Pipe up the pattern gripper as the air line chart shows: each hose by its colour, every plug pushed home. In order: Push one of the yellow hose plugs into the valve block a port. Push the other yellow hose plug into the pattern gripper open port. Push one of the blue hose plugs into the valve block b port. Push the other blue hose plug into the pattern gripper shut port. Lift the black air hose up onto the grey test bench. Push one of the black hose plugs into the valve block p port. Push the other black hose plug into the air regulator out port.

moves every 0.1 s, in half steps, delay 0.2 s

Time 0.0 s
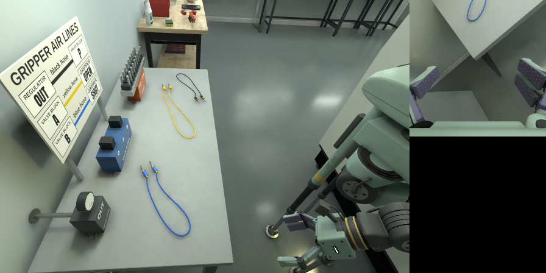C546 R563633292430571510548536580120e693609268

hold
B501499499
B502495497
B504490494
B507485491
B509480488
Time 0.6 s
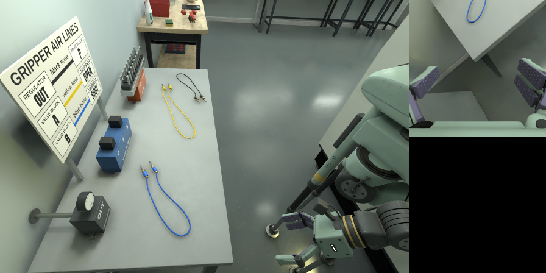C546 R562633293430571511549536579120e692609269

B511475485
B513471482
B514468480
B516464477
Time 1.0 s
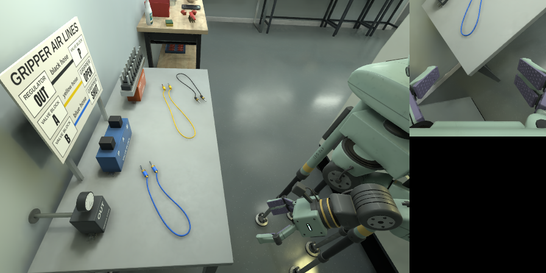C546 R552633305431571514552536577120e682609275

B517461476
B517460475
B518459475
B518457473
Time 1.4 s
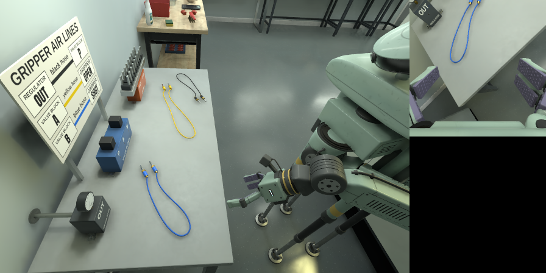C546 R536634328432571518557536574120e664609288

B519456473
B518457473
B518457474
B518459474
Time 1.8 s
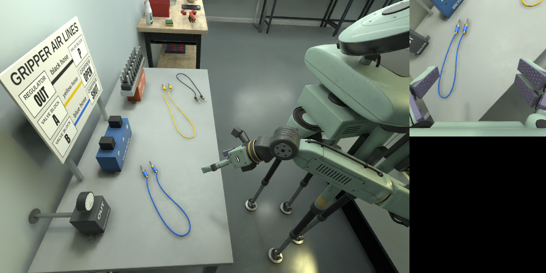C546 R519633354434571524563536569120e645609304

B517461476
B516464478
B515467480
B513471482
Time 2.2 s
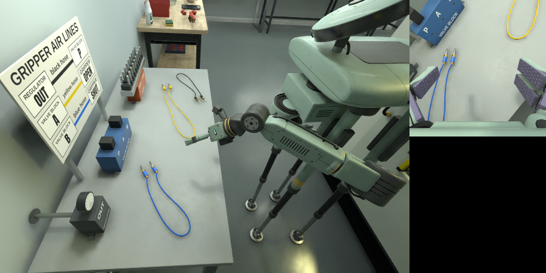C546 R506634381435571529568536564120e626609322

B511474484
B509479486
B508483489
B505489493
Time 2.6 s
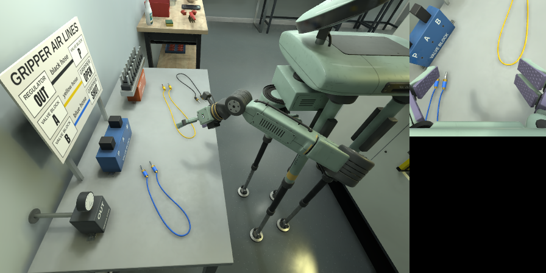C546 R498633400437571532571536560120e614609335

B503494496
hold
hold
hold
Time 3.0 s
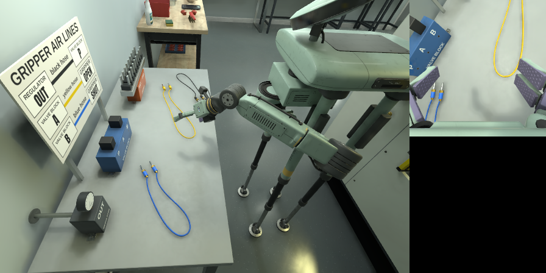C546 R495633407438571533572536559120e609609341

E513500
E540500
E574501
E605501
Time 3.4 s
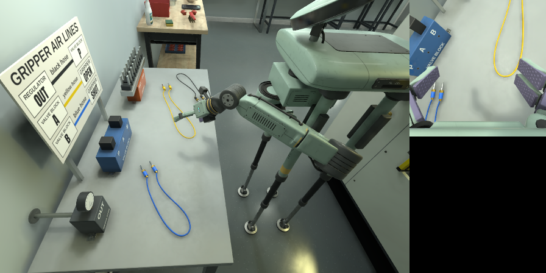C546 R495633407438571533572536559120e609609341

E622501
E623501
E607501
E575500
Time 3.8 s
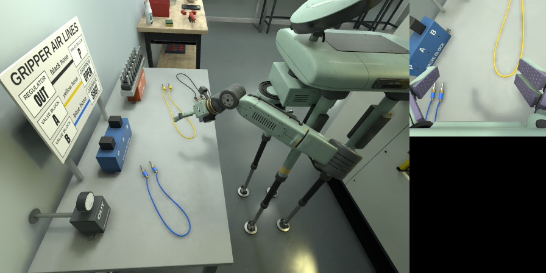C546 R495633407438571533572536559120e609609341

hold
hold
hold
hold
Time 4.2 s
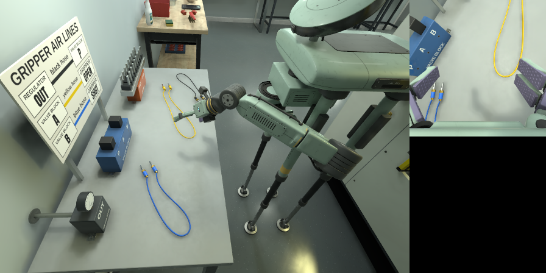C546 R495633407438571533572536559120e609609341

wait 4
R498500502498502500500
R493500503496508501500
R487498506491512503500
R480498509487518504500
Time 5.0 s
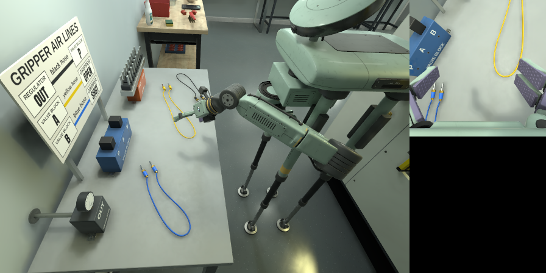C546 R495633407438571533573536558120e608609341

R476498512485522504500
R471498516483528505500
R469498519481532507500e438494493
R464498527477538507500e432488492
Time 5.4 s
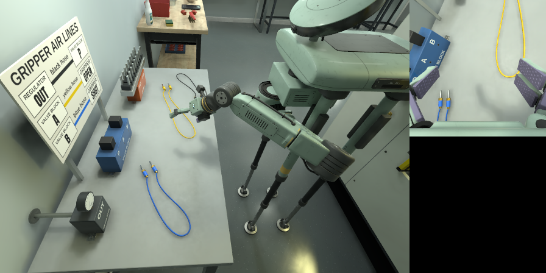C546 R491633409441572535579543545120e601609339

R461498532474542508500e417488497
R456498536474546510500e413492501
R453500541472552512500e404492505
R454502550470554512500e401490511
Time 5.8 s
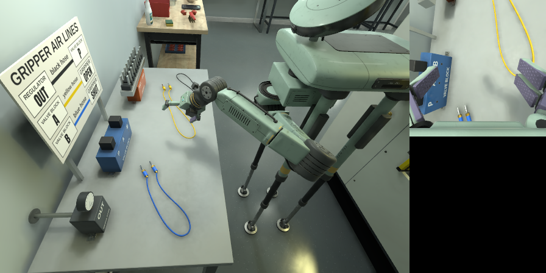C546 R483633415447576539584552514120e585607338

R453502557470558514500e396488520
R452504561470560514500
R453502570469562516500
R458504575471564516500e398490543
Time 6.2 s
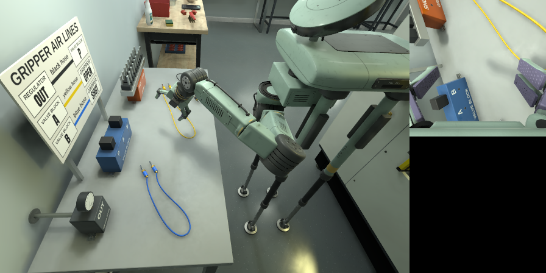C546 R473633425457581541576557467120e563605340

R462504579471566518500e401490552
R465506584471566518500e404490560
R470506590471570516500e404490570
R476506589473568516500e414490574
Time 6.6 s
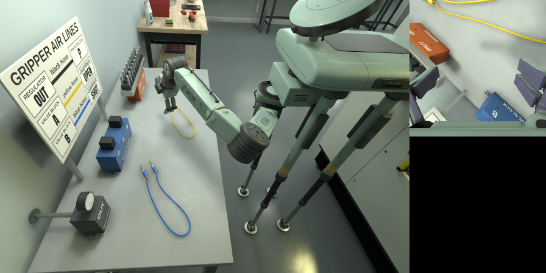C546 R463634441468586541542551425120e540604350

R481504594475568516500e419490579
R486504591477564515500e431490578
R492504590479564515500e439492582
R497504588479562515500e447492583
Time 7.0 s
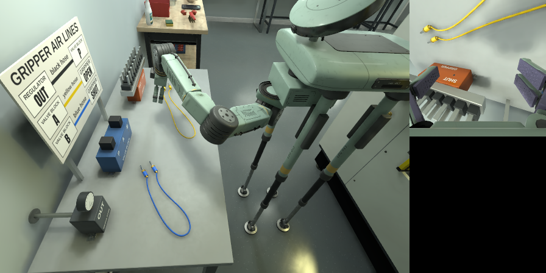C546 R457635461479591536490535407120e520601366

R501502585482558513500e453492582
R506502580484556512500e462492577
R509500574486552510500e468494574
R510500566488544510500e476494565
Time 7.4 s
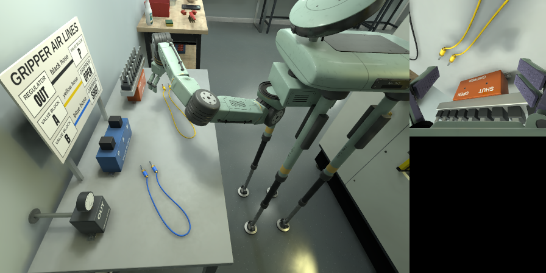C546 R456636480485594530446518418120e508600385

R511500560489540508500e481494560
R512500550491534507500e486494552
R512500542493530505500
R509500534493524505500
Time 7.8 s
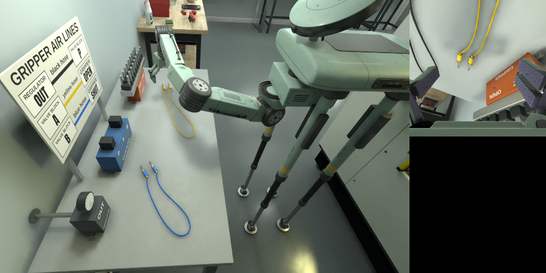C546 R458636495489596525419506442120e502598400

R508498526495518503500
R506498515498510502500
hold
hold
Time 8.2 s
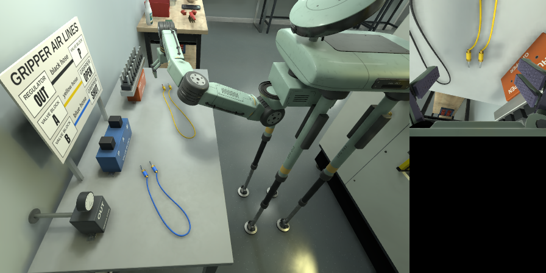C546 R461636503490597522409501458120e500598408

R498504502500500500460
R493522505500502500460
R486540510500502500460e493516505
R482550513500502500460e491520509
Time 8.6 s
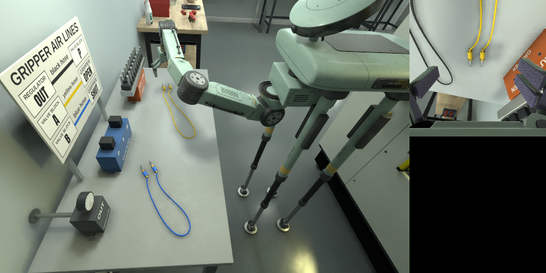C546 R461636504490597522409500459120e499598409

R482550513500502500460e491524509
R482548511500502500460e491524509
R482548509500502500465
R489528506
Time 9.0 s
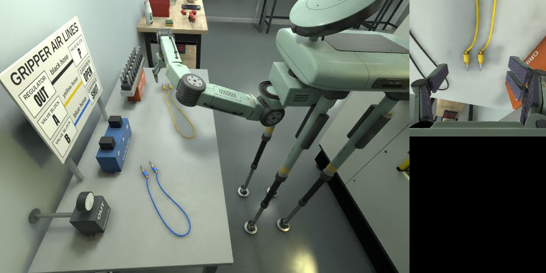C546 R457646506491597522408500461093e497603411

R495510503
R500498500
hold
R500500500500500502470
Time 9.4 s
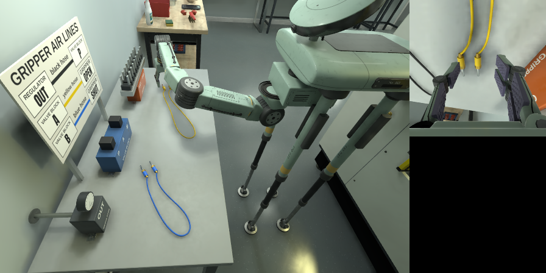C546 R455652508491597522407500462057e496606413

R498508502500498500500
R497516504
R497524506502498500500
R497528508
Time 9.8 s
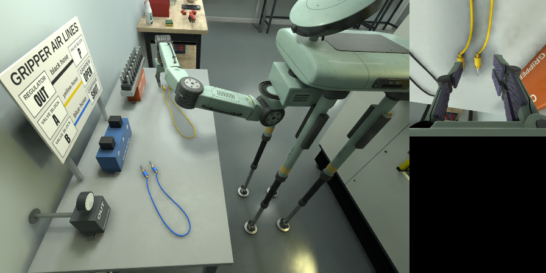C546 R455653508491597522408500462047e496606412

R495532505500498500500
R497534508
R497528508e497508508
R499520506e499502504
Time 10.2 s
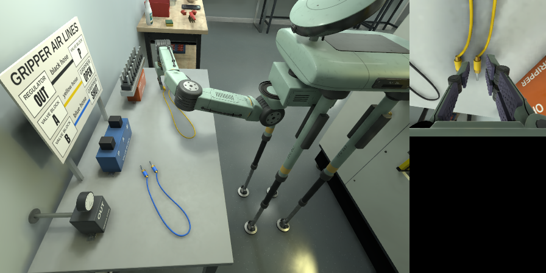C546 R454659509491597522408500460028e495610413

R500514502
R500510502
R500506502
hold
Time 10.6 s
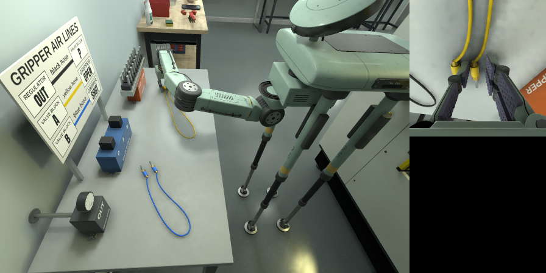C546 R454663510491597522408500460028e495611414

hold
R498504502
R498502502500500500472
hold
R500502502
